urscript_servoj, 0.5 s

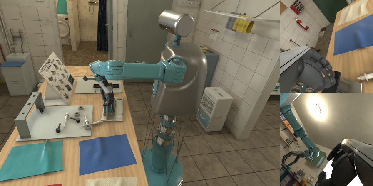R joints -13 13 23 119 121 -74 -76, 332 -189 204, 40 84 -37, 16 33 93, 22, tips 17 21 106, 17 72 108, 6 44 74. L joints 99 25 -111 84 113 -105 -155, 417 203 145, 0 -1 -100, 86 -51 0, 16, tips 15 -31 124, 24 -63 125, 6 -62 125. Torso joints 391. Base. Camera 143 1079 740, 7 -87 -49, -99 -13 8
servoj([-0.2266, 0.2302, 0.4019, 2.0750, 2.1054, -1.2925, -1.3319]) # right
rq_move(196) # right
set_thumb([0.017, 0.021, 0.106]) # right
set_index([0.017, 0.072, 0.108]) # right
set_middle([0.006, 0.044, 0.074]) # right
servoj([1.7221, 0.4358, -1.9367, 1.4574, 1.9670, -1.8339, -2.7013]) # left
rq_move(211) # left
set_thumb([0.015, -0.031, 0.124]) # left
set_index([0.024, -0.063, 0.125]) # left
set_middle([0.006, -0.062, 0.125]) # left
set_torso([0.391])
set_base([0.000, 0.000, 0.0000])

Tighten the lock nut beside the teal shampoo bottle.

set_index([0.017, 0.073, 0.108]) # right
servoj([1.7228, 0.4372, -1.9361, 1.4603, 1.9675, -1.8332, -2.6978]) # left
rq_move(183) # left
set_thumb([0.015, -0.023, 0.124]) # left
set_index([0.024, -0.071, 0.125]) # left
set_middle([0.006, -0.070, 0.125]) # left
set_base([0.000, 0.000, 0.0003])
